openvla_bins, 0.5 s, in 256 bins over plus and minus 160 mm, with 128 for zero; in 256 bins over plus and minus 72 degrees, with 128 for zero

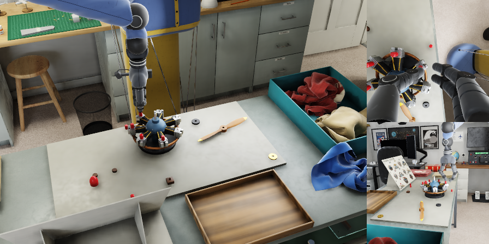R -169 -69 1510, -3 78 63, -14 -63 77, 17, tips 0 -20 176, 15 20 178, -15 19 178. Base. Camera 1014, -1 -78 -62

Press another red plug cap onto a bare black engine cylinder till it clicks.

85 150 147 128 131 125 42 128 125 128 128 131 128 128 130 128 128 128 128
